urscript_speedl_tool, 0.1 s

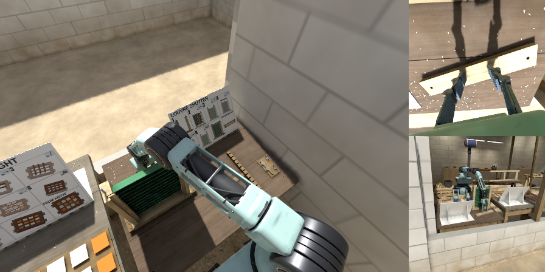R -298 907 449, -12 99 12, -70 0 -72, 60. Base. Camera 948, 1 79 61, 100 -1 0

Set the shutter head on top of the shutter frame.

speedl(in_tool([0.052, 0.013, -0.005, -0.01, 0.09, 0.00]), a=5)
rq_move(144)
set_base([0.000, 0.000, 0.00])
